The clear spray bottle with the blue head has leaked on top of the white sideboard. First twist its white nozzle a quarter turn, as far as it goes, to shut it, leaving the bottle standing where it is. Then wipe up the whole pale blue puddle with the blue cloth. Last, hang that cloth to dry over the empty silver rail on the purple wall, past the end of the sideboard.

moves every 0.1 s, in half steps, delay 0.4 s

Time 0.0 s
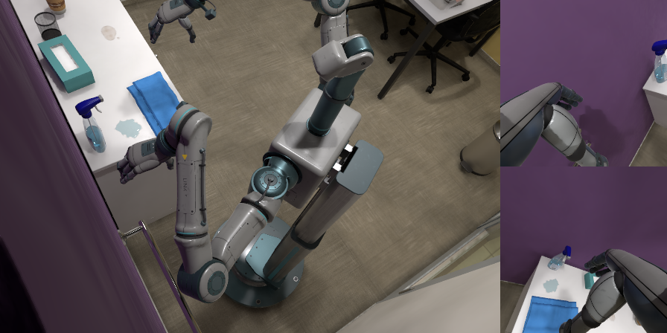C560 R475701466501600500401501484093t515490622i521603619m504605623r487605619l472601598e584659481 L468710362500600499599500517093t515510622i521397619m504395623r487394619l472398598e506711296

hold
Rm500499500
Ri498500500m500485501r500493502l500498501
Ri496500500m500461494r500464501l501481507
Ri495500500m501443477r501442485l504457503
Rm502449466r503439464l509440482
Rm502471471r504462462l509452467
Rm501489484r503484472
Rm501497493r501497491l502495487
Rt500501500i500499500r500499494l502498494
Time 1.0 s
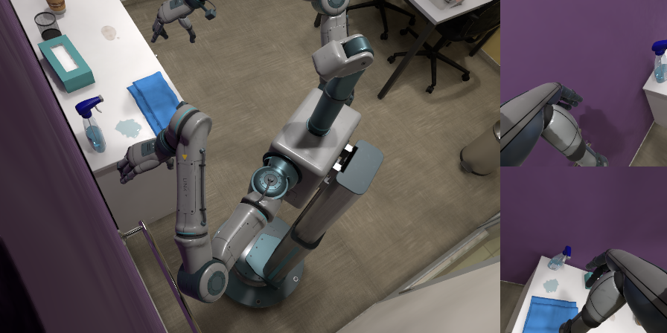C560 R475701466501600500401501484074t515490622i517603619m505555611r487558615l474570605e584659481 L468710362500600499599500517093t515510622i521397619m504395623r487394619l472398598e506711296

R496504501496504498500t500512500i499489503
R491512502488512494500t500512500i499490503
R482524503478522491500t500511500
R475532506471532487500t500512500i500490502r500500499
R472536506468536484500t500511500i500489502
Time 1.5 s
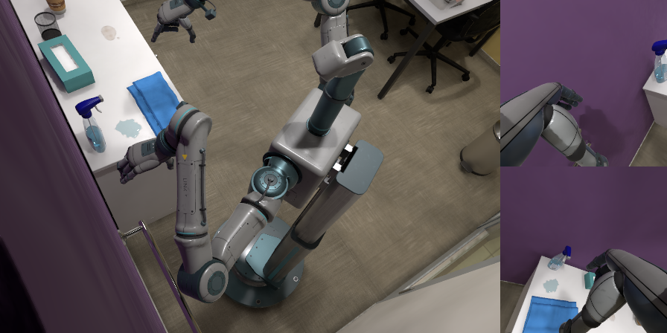C560 R474701466501600500401501484063t515491622i516602619m506536587r491532580l481533572e584659481 L468710362500600499599500517093t515510622i521397619m504395623r487394619l472398598e506711296

R472536506467536485500t500509500i500488501
R474538505467536485500t500506500i500487501
R475540506465536483500t500505500i500495500
R475538506467536485500t500504500i500498500
R475538506467536485500t500505500i500498500
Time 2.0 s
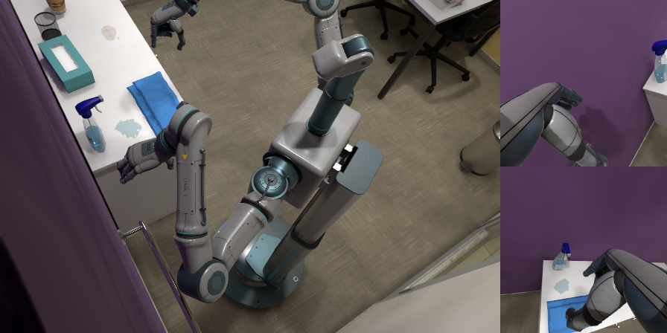C560 R470707467508597478401509506038t515509622i515587623m507536586r491532579l482532571e577661480 L468710362500600499599500517093t515510622i521397619m504395623r487394619l472398598e506711296

R474538505467536485500t500500499i500491499
R475542503465538483500t501516496i502475495m500499497r500499496l501500497
R476540505465538483500t500501500i500500499m500500501r500500499l501500500
R476540505467536485500t500500501i500508501m500500501l500500501
R478540504467536485500r500500501
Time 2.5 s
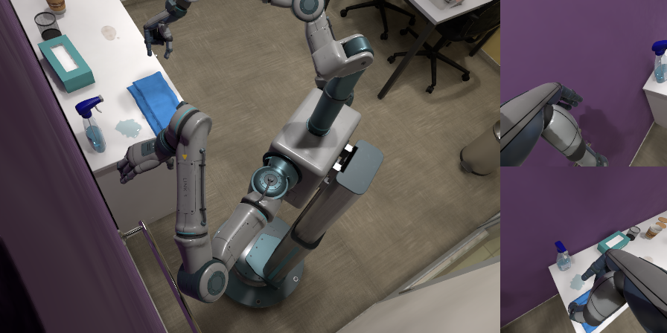C560 R462718467507581442412532534023t515518622i515576623m507536586r491532578l482532571e569667481 L468710362500600499599500517093t515510622i521397619m504395623r487394619l472398598e506711296

R477540502467536485500
R477540502467536485500
R477540502467536485500
R478540501467538485500
R478540501467538485500
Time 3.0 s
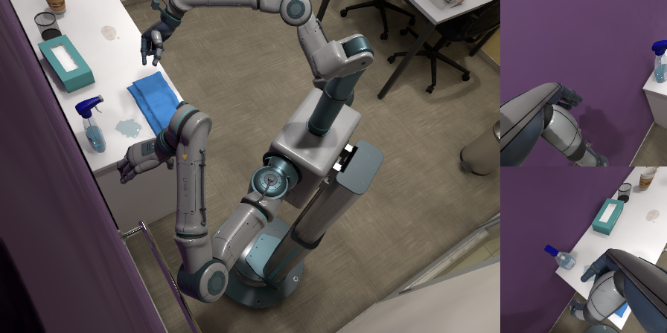C560 R456727467495561421431555547018t515521622i515573623m507536587r491532578l481532570e563673483 L468710362500600499599500517093t515510622i521397619m504395623r487394619l472398598e506711296

R478540501465536483500
R478540501465536483500
R478540501467538485500
R479540498467536485500
R480540497465536483500
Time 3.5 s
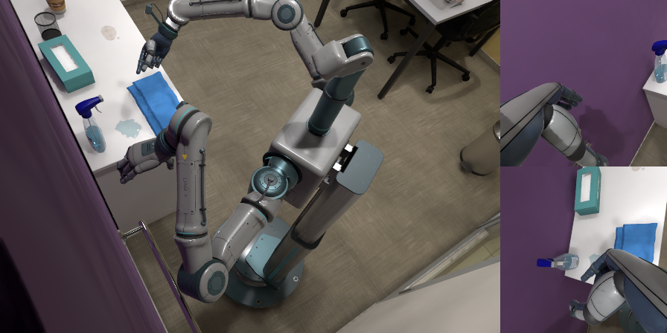C560 R448738467469533411459580544020t515521622i515574623m507536587r491531578l481532570e558680485 L468710362500600499599500517093t515510622i521397619m504395623r487394619l472398598e506711296

R478538497467536485500
R465540483467536485500
R449546461467536485500
R443540453472530486500
R450532455480524490500
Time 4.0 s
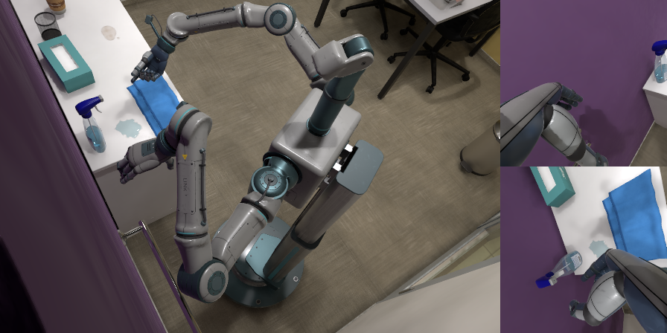C560 R442747467445513418483595526020t515521622i515574623m507536587r491531578l481532570e555687487 L468710362500600499599500517093t515510622i521397619m504395623r487394619l472398598e506711296

R469518471488516494500
R489508488
hold
hold
R499500498t500501500i500499500
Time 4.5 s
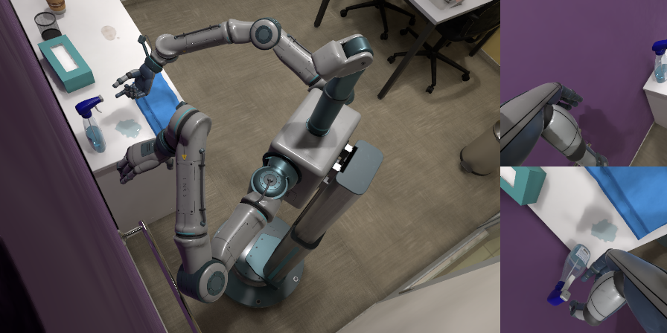C560 R428758458423501437500600501020t515521622i515574623m507536587r491531578l481532570e545697480 L467711362500600499599500517093t515510622i521397619m504395623r487394619l472398598e506711296

R486500488
R473500477t500503500i500496500
R467502472498500501500i500498500
R467502472t500501500i500497500
R473500480t500502500
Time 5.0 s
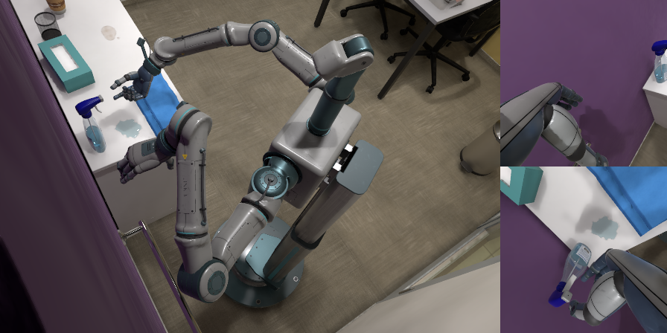C560 R427758458422500438500600500019t515521622i515574623m507536587r491531578l481532570e544698479 L468710362500600499599500517093t515510622i521397619m504395623r487394619l472398598e506711296

R482500486
R491500492
R498500497
hold
Rt499505500i500493499
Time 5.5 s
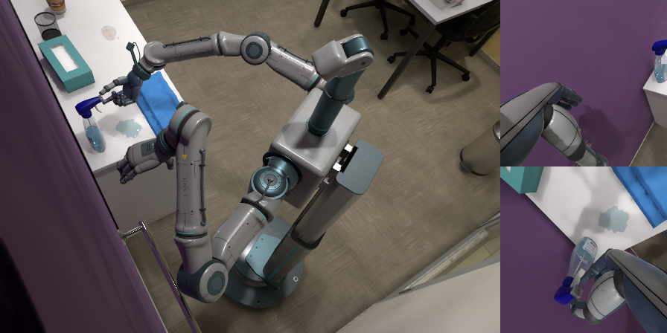C560 R419759452422500438500600500015t515523622i516570623m507536587r491531578l481532570e539704472 L467710362500600499599500517093t515510622i521397619m504395623r487394619l472398598e506711296

hold
Rt500505500
Rt500505500i500499500
Rt500505500
Rt500501500
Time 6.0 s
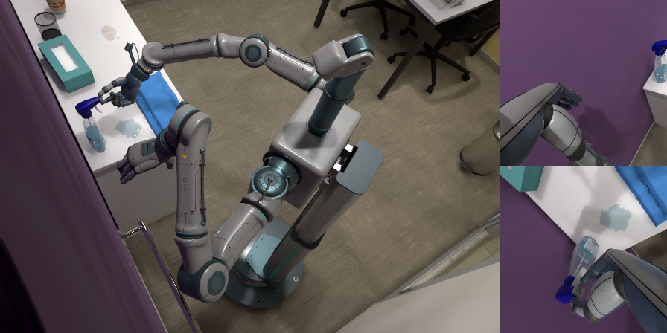C560 R418759451422500438500600500009t515527622i515566623m507536587r491531578l481532570e538705470 L468710362500600499599500517093t515510622i521397619m504395623r487394619l472398598e506711296

Ri500497499
Ri501495499
Ri500501500
Rt501508497i500499500m500500499r500500499l501500500
Rt502515495i501492499m500498496r500499496l502500497
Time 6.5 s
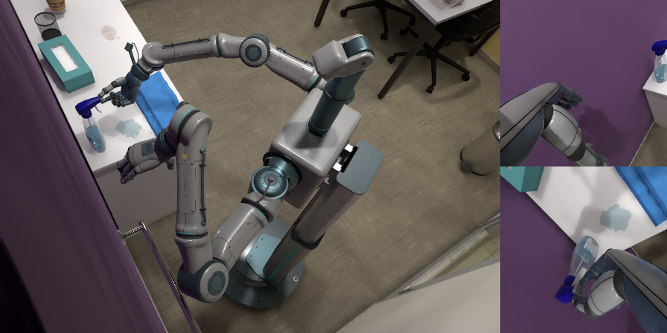C560 R418758451422499438500600500004t515531623i516564622m507536587r491531578l481532570e538705470 L468710362500600499599500517093t515510622i521397619m504395623r487394619l472398598e506711296

R500500500504500502500t502518493i502486496l502499496
R500502500517500513500m500498496r500499496
R498502501531500525500t501518494i502484496m500498496r500499496l502499496
R498502501545500537500m500498496r500499496l502500496
R498504501554500547500m500499496r500499496l501500496
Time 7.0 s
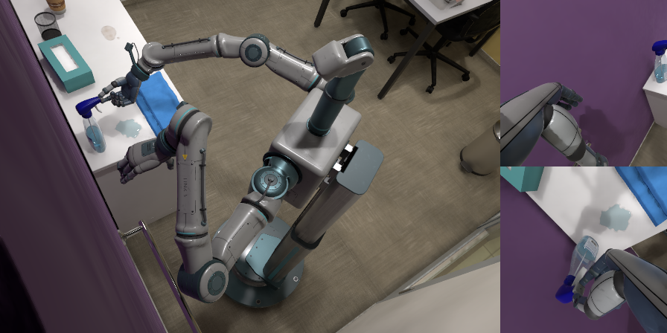C560 R418758451422499438499600500001t515533622i516562622m507535584r491531576l482532569e538705470 L468710362500600499599500517093t515510622i521397619m504395623r487394619l472398598e506711296

R500504500560500550500i502486496m500499496r500499496l501499496
R500504500561502549500m500499496r500499496l500500497
R498504501561502549500m500499496r500499496l500500497e516570548
R500502503561502552500m500499496r500499496e515574537
R498502501559502553500m500500497r500500496l501501498
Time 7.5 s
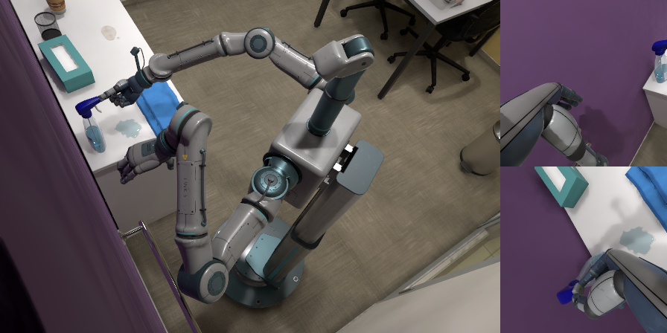C560 R418759451422499437474591531000t515532622i516561622m507533579r492530572l484531563e541701474 L468710362500600499599500517093t515510622i521397619m504395623r487394619l472398598e506711296

R498502501558500552500
R500502503554500547500m500501498r500500497
R500502500548502542500
R500502500541502535500
R500502500531500529500m500500498r500501497
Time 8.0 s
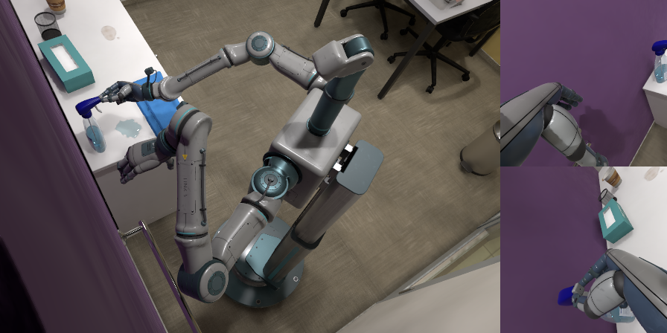C560 R417759451422500437441533574000t516532622i516560622m507531573r492528566l483531557e544716484 L468710362500600499599500517093t515510622i521397619m504395623r487394619l472398598e506711296

R500502500517500517500
hold
hold
Rt498515495i502490497r500500499 Lt500494500i500505502m500506500r500506500l500504502
Rt499505498i500497499l500500501 Lt500488500i500511503m500512500r500512500l500508504
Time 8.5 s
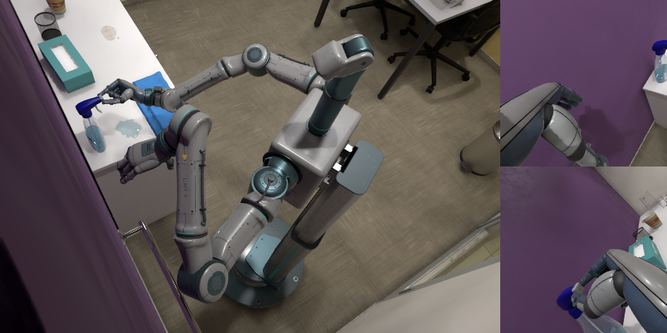C560 R418759451422500437438484577000t517532622i516560622m507532570r492529565l484531556e543727481 L467710362500600499599500517093t515510622i521397619m504395623r487394619l472398598e506711296

Rt500498500i500501500r499500500l500500501 Lt500489500i500511503m500512500r500511500
Rt500495500i500501500r499500500l501500500 Lt500489500i500510502m500512500r500511500l500505503
Rt500494500i500503500r500500499l501500500 Lt500488500i500510501m500512500r500511500l500506502
Rt498485500i499514501m500501508r500501506l500499505 Lt500494500i500502500m500502500r500506500l500507503
Rt498489500m500501507r500501507l499500509 Lt501481498i500509501m500504499r500505500l501507502
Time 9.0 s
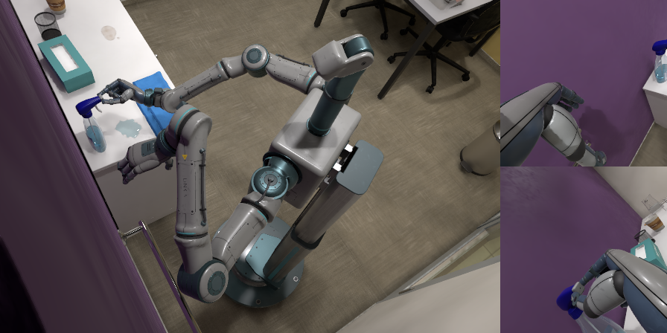C560 R418759451422500438439483577000t518533622i516563622m507532570r492529564l483531556e543728481 L468710362500600499599500517083t515502622i521404621m504403623r488403620l472404601e506711296

Rt498493499i499509500m500503512r499501505l499500507 Lt500501500i500504500m500503500r500503500l500503501
Rt499499500i500502500m500502506r500501503 Lt500502500
Rm499502505r500501503l500500505 Lt499505500
Rm499501503r500501503 Lt501485497i500508500m500505499l500502501
Rm500501503r499501503 Lt500499500i500499500m500501500l500499500
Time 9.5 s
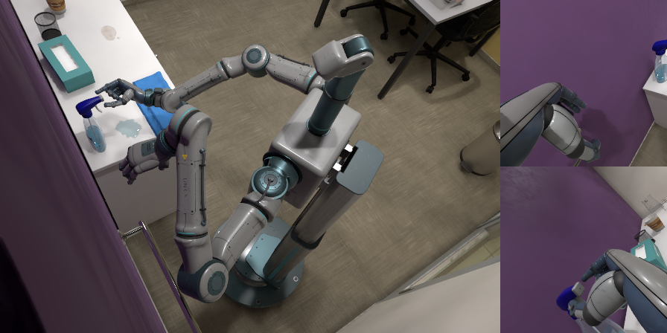C560 R418759451422500438439483577021t516519622i515576623m507533576r492530571l483531562e543728481 L468710362500600499599500517053t516484622i521416623m504414623r488415620l472414605e506711296

Rm500501503r499501503l500501502 Li500498500m500499500l500502501
Rm500501503l500501502
Rr500500502
Rl500501502
hold
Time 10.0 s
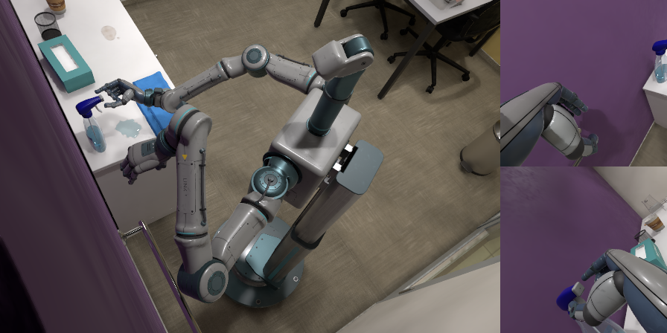C560 R418759451422500438439483577022t516519622i515576623m506536584r491531576l482531568e543728481 L468710362500600499599500517047t515482621i521420623m504419623r488417620l472414605e506711296

hold
hold
hold
R502500503 L503500498502502499500
R519500516 L517498493506508495500
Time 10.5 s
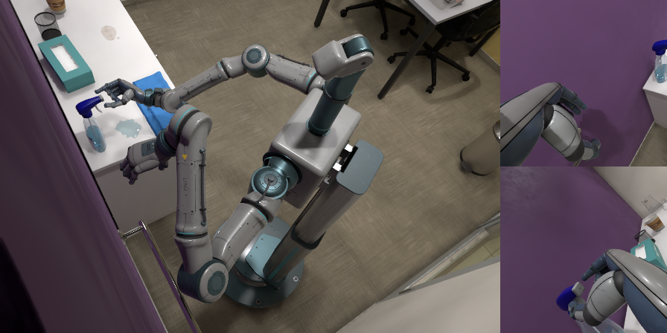C560 R418759451422500438439483577023t516519622i515576623m506536586r491531578l482532570e543728481 L468710362500600499599500517055t515487622i521418623m504417623r488417620l472416606e506711296

R541500535 L534496489514516492500
R562504561e546486566 L542492504522530493500
R573512578500504500500e557490570 L539490529525540497500
R567532595499508498500e557500560 L522488571521548502500
R554546600496512498500e546508543 L506490605514550505500
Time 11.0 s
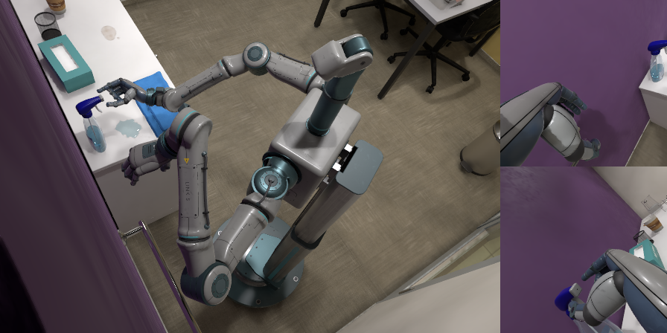C560 R420759453422500438439483577023t516519622i515576623m506536586r491531579l481532570e544727483 L470710361503600503599497513055t515487622i521418623m504417623r488417620l472416606e509712294

R546552600495514496500e543514535 L494490624505542506500
R551552596496514495500e545516534 L489490627496532508500
R558548596498514497500 L495492628490528507500
R563546592498514497500 L503498629489524506500
R568546589499514496500 L505508628490522507500
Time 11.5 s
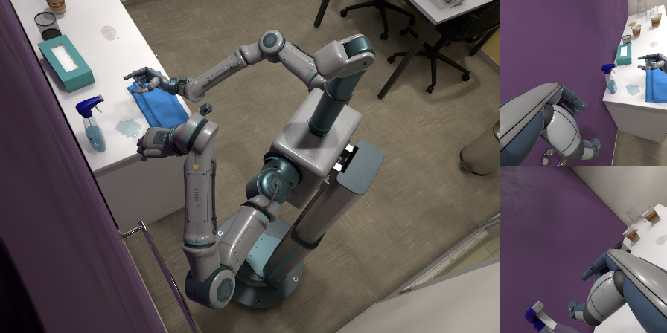C560 R436764473418500443444484581023t516519622i515576623m506536586r491531579l482532570e558725498 L477708375507598517597497477055t515487622i521418623m504417623r488417620l472416606e510714293

R572546584499512496500 L503522625492520506500
R577544580498510494500e556506526 L494544616491518502500
R577542575498508494500e557506523 L484566606493516500500e460522587
R567534557499506496500e547504517 L482582600494514499500e466540582
R549524539500504497500 L483588595496512498500e473550575
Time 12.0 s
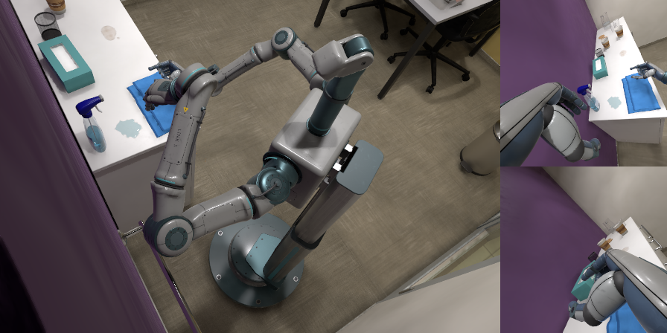C560 R455779501410503455455488589023t516519622i515576623m506536586r491531579l482532570e570728506 L477707412504600507587500450055t515487622i521417623m504417623r488417620l472416606e485704319

R525512521 L480590591499514498500
R508506504 L479590590502514499500
Re500502500 L481594586501514502500e492560560
L485600583501516502500e498566558
L486600582504516502500e504564552
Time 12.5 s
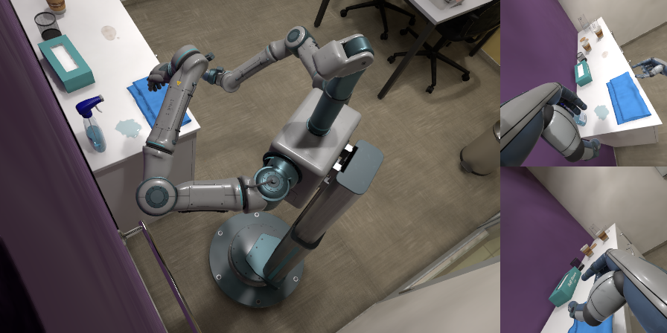C560 R472788517408506461461491591023t516519622i515576623m506536586r491531579l482532570e584729511 L473726440506600499578495438055t515487622i521417623m504417623r488417620l472416606e475709343

L487602579505514504500e507556547
L489606573505514504500e511558542
L492610563505516504500e515560537
L493620545504516505500e515558521
L496620525501514504500e516554508
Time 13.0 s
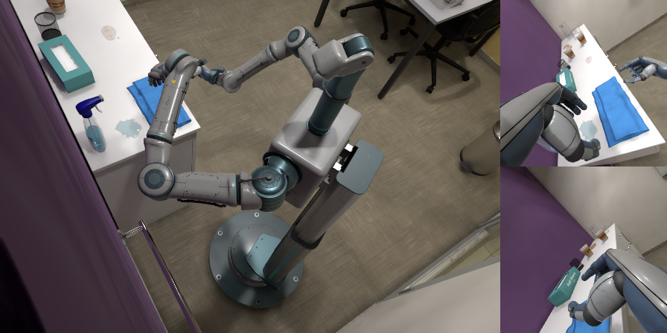C560 R472789517408506461460491591023t516519622i515576623m506536586r491531579l482532570e584729511 L469752463505600499568496427055t515487622i521417623m504417623r488417620l472416606e474724360

L500604513501512504500e514546502
L500574507500510503500e512532499
L501542502
hold
R500500500
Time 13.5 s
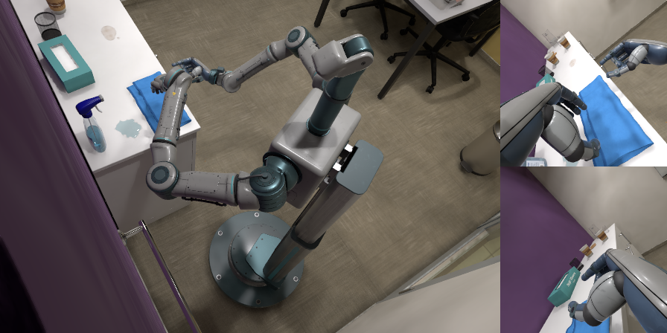C560 R472789517408506461461491591023t516519622i515576623m506536586r491531579l482532570e584729512 L468781476501600500557499418055t515487622i521417623m504417623r488417620l472416606e478738368

hold
L500502500
L500510500
L500520500
L500532500503500500500
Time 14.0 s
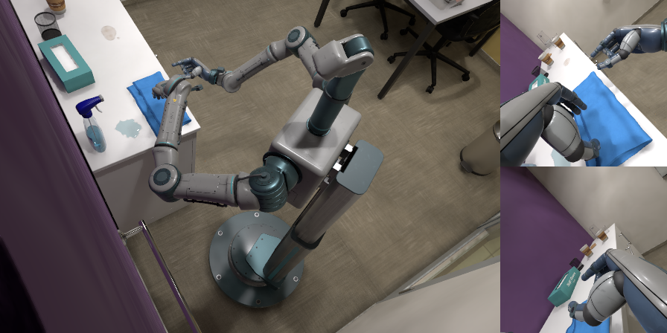C560 R472789517408506461460491591023t516519622i515576623m506536586r491531579l482532570e584729512 L468789476500600499554500416055t515487622i521417623m504417623r488417620l472416606e479742368

L498540501
L498544501
L501544502e510520503
L500542500e510522503
L500542500e508518501
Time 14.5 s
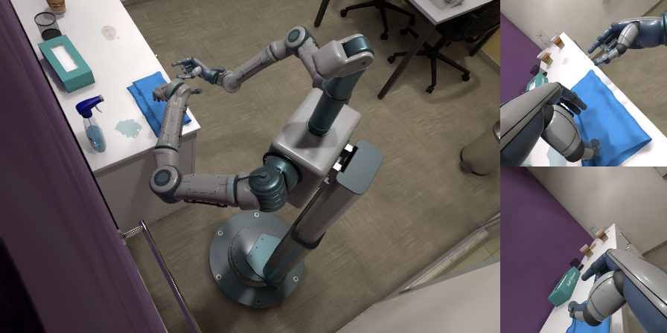C560 R472789517408506461460491591023t516519622i515576623m506536586r491531579l482532570e584729512 L468794476500600501554500416055t515487622i521417623m504417623r488417620l472416606e480744368

L498538501e507514502
L500534500e507512502
L500528500e506510501
L500522500e504508502
L500516500e503506500
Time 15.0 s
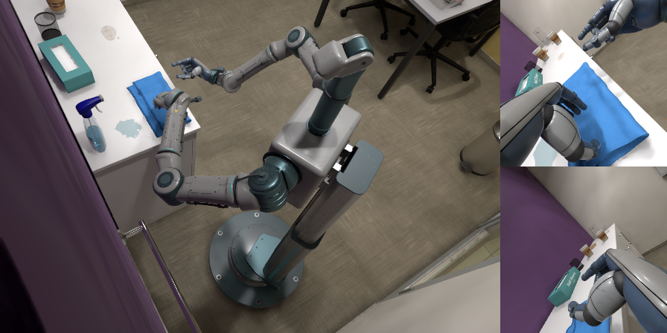C560 R472789517408506461461491591023t516519622i515576623m506536586r491531579l482532570e584729512 L467805476500600501554500416055t515487622i521417623m504417623r488417620l472416606e482748368

L500512500e503504500
L500508500
hold
hold
hold
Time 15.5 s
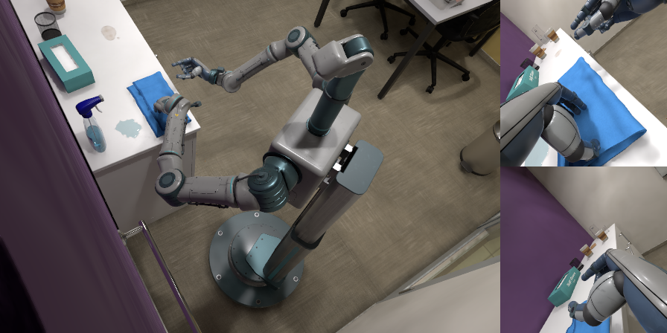C560 R472789517408506461461491591023t516519622i515576623m506536586r491531579l482532570e584729512 L467812476500600501554501416055t515487622i521417623m504417623r488417620l472416606e483751369

L500502500
L500504500
L500506500
L500506500
L500506500
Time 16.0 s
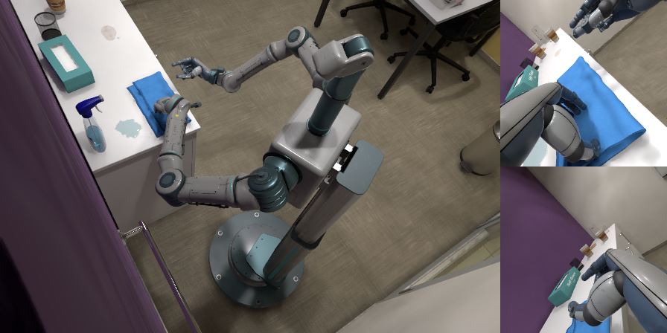C560 R472789517408506461460491591023t516519622i515576623m506536586r491531579l482532570e584729512 L467812476500600501554501416055t515487622i521417623m504417623r488417620l472416606e484751369

hold
R498500501499500498500 L500508500
Lt500497500i500503500m500504500r500504500l500503501
Lt501492499i500505500m500502500r500507500l500506501
Lt501484498i500510500m500504500
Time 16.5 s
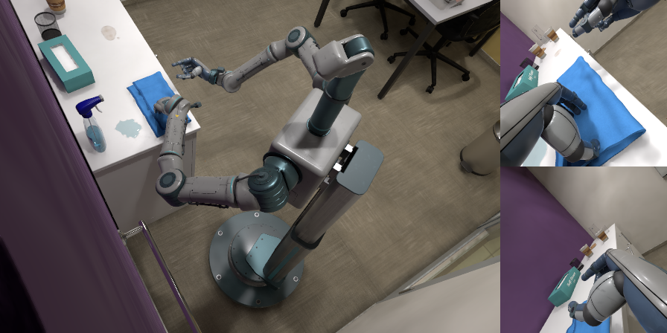C560 R472789517408506461460491591023t516519622i515576623m506536586r491531579l482532570e584729512 L467813476500600501554501416055t515487622i521417623m504417623r488417620l472416606e484751369

Lt502478495i500512499m500506499
Li499511499r500502500l500502500
Lt501489497i500508499m500505499r500503500l500503501
Lt500492499i500509499m500506500r500506500l500506501
L500508497t500494499i500508499m500506500r500507500l500506501
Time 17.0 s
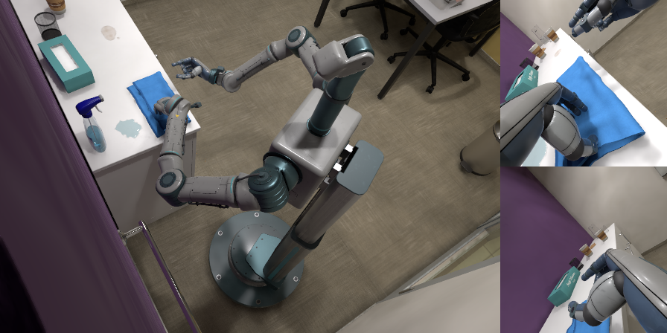C560 R472788517408506461460491591023t516519622i515576623m506536586r491531579l482532570e584729512 L467813477500600501554501416041t515478621i521424623m504420623r488423620l472422607e484751369

Lt500494499i500508499m500506500r500506500l500506500
Lt500499500i500505499r500506500l500505500
R500502500 Lt500498500m500503500l500504500
L500508500t500496499i500505499m500503500r500504500l500503500
Lt500494499i500506499m500503500l500503500
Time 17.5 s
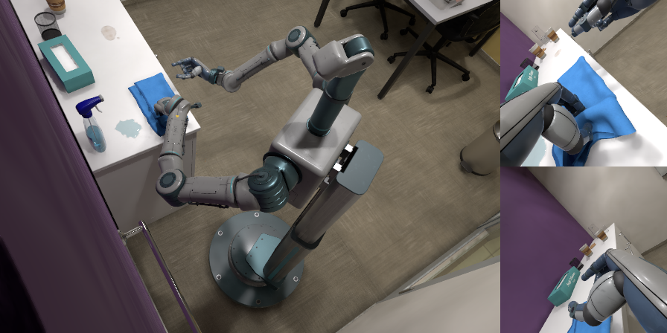C560 R472788517408506461460491591023t516519622i515576623m506536586r491531579l482532570e584729512 L467813477500600501554501416016t516462617i521434622m504429622r488429620l472427608e484751369

Lt501492498i500507499m500504500
Lt501491497i499508499r500502500l500502500
L500510497t501490496i499509498m500505499r500503500l500502500
Lr500503500l500503500
L500508497t501489496i500509498m500505499r500503499
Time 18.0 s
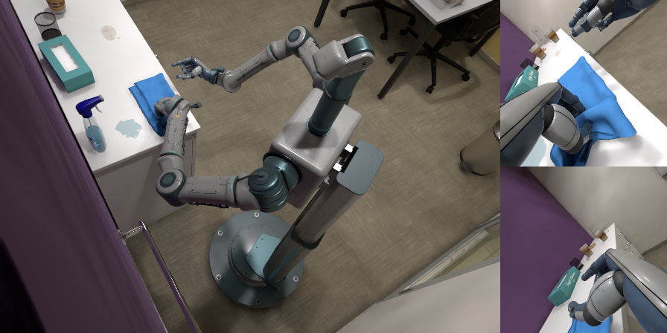C560 R472789517408506461460491591023t516519622i515576623m506536586r491531579l482532570e584729512 L467813477499600501554501416011t516461618i521437622m504434621r488436620l472434608e484751369

hold
Li500510498l500501500
L499510498t501488495m500505499r500502500l500502500
Li500511497r500503500
Lt501487495l500502500
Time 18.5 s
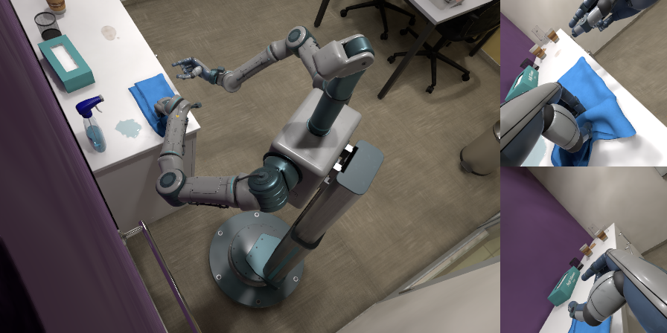C560 R472789517408506461460491591023t516519622i515576623m506536586r491531579l482532570e584729512 L467813477499600501554501416008t516460619i521438622m504437621r488439620l472438608e484751369

Li500511497m500505499l500502500
Lr500502500
Li499511497
Lt501486495
L499510498
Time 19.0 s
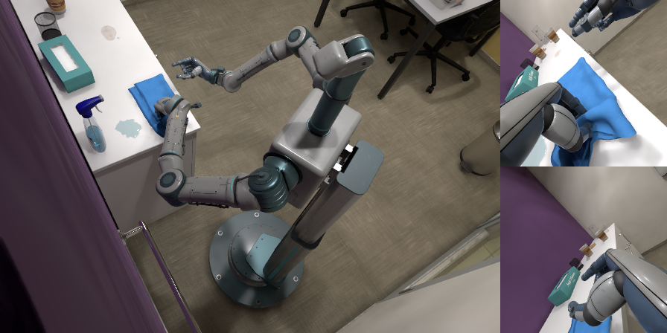C560 R472789517408506461460491591023t516519622i515576623m506536586r491531579l482532570e584729512 L467813477499600501554501416007t516460619i521439622m504438622r488441619l472440608e484751369

L486508498499498498500
L472508499499494498500t501486494i500512497m501505499r500502500l500501500
L450508500500490500500
L436508500500486500500m500505499
L429508498497484500500t501485493i499512496m500506498r500502500l500501500
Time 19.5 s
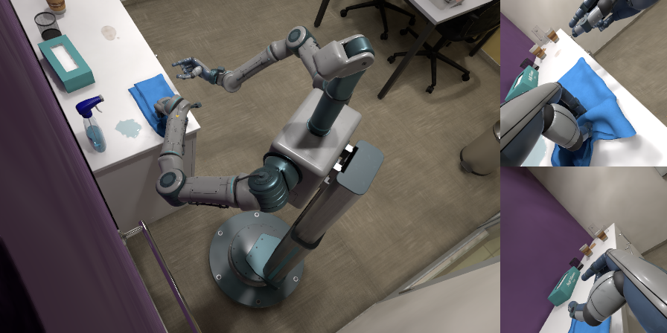C560 R473789517408506461460491591023t516519622i515576623m506536586r491531579l482532570e584729512 L467813477500600501554501416006t516460620i521439622m504438622r487442620l472441608e484751369

L430508499497484500500
L430508499500484500500l500501500
L430506497500484500500
L432508488500484500500t502485494
L433508480500482500500
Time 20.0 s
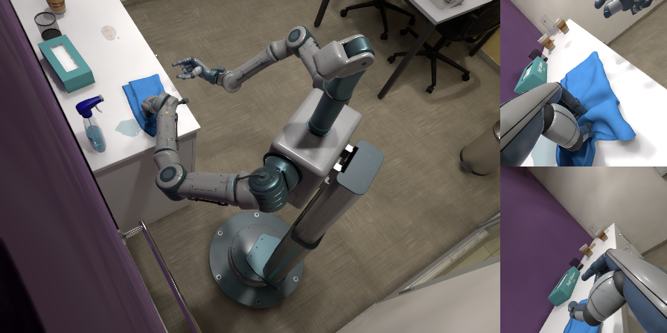C560 R473788517408506461460491591023t516519622i515576623m506536586r491531579l482532570e584729512 L453813477500600501562500422005t516460620i521440622m504440622r487444620l472442608e483749373

L436506470498482501500
L438508466498482501500
L438508464500482500500
L442508461500482500500
L461508454500484500500
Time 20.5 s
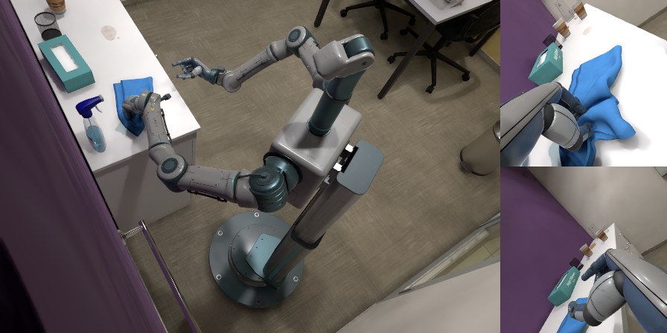C560 R473789517408506461460491591023t516519622i515576623m506536586r491531579l482532570e584729512 L436813475500600501573500432005t516460620i521440622m504440622r487444620l472443607e484746378

L484508452498488501500
L517508473
L544508500
L559508523
L561508532
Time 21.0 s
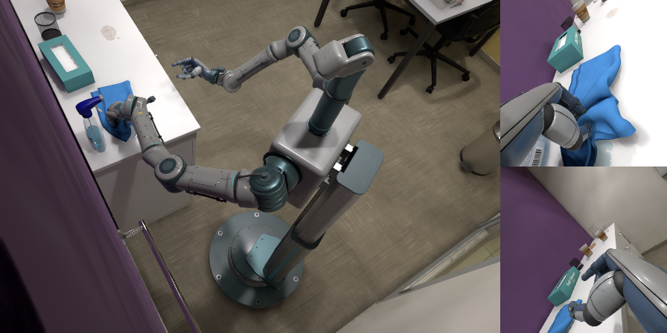C560 R473789517408506461460492591023t516519622i515576623m506536586r491531579l482532570e584729512 L423813465500600501582501443005t515460620i521440622m504440622r487444620l472443607e482744377

L559508519
L548508497
L518508474
L485508459
L458508454
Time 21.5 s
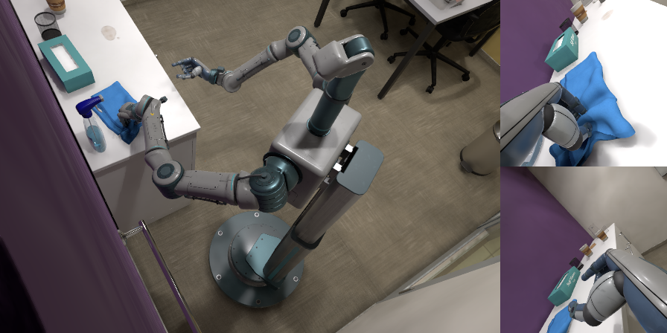C560 R473789517408506461460491591023t516519622i515576623m506536586r491531579l482532570e584729512 L435813467499600500583501445005t515460620i521439622m504440622r487444620l472443607e481744372

L448508456
L451508454
L466508453
L499508466
L533508481
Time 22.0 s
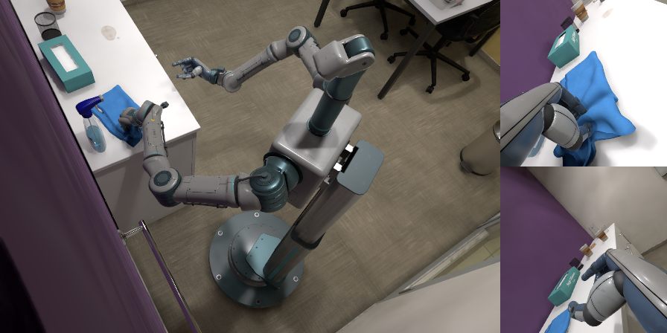C560 R473788517408506461460491591023t516519622i515576623m506536586r491531579l482532570e584729512 L434813460499600501583501444005t515460620i521439622m504440622r487444620l472443607e479743365

L551508505
L558508524
L563510538
L560510538499502498500
L561508539500512497500
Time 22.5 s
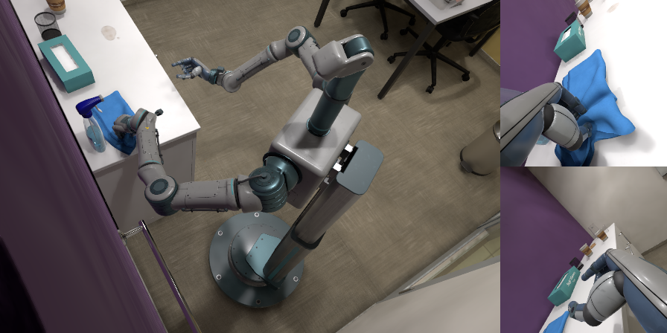C560 R472789516408506461460491591023t516519622i515576623m506536586r491531579l482532570e584729512 L433813452499600501583501445005t515460620i521439622m504440622r487444620l472443607e478741358

L560508538500522497500
L562508536499530498500
L562508536499532498500
L560508538500534497500
L557508537500534497500
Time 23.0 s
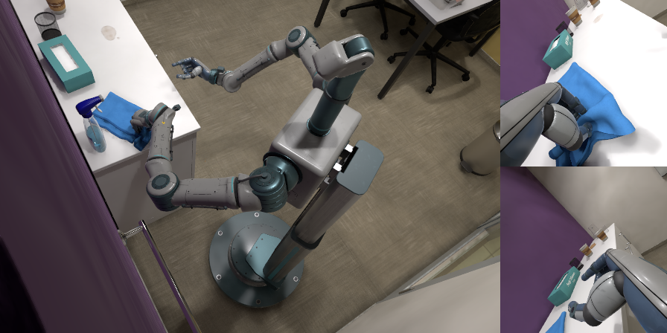C560 R472789517408506461460491591023t516519622i515576623m506536586r491531579l482532570e584729512 L448813461499600501580501440005t515460620i521439622m504440622r487444620l472443607e478742362

L550508530502528499500
L535508521502520499500
L521506512499510498500
L511508504499504498500
L504508502
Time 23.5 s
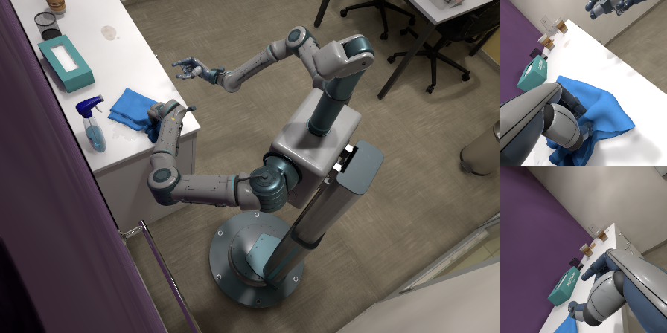C560 R472789517408506461460491591023t516519622i515576623m506536586r491531579l482532570e584729512 L463813470499600501559501419005t516460620i521439622m504440622r487445620l472443607e478741366

hold
L502506499
L493506490499494498500
L480508480499484498500
L462508466500474500500
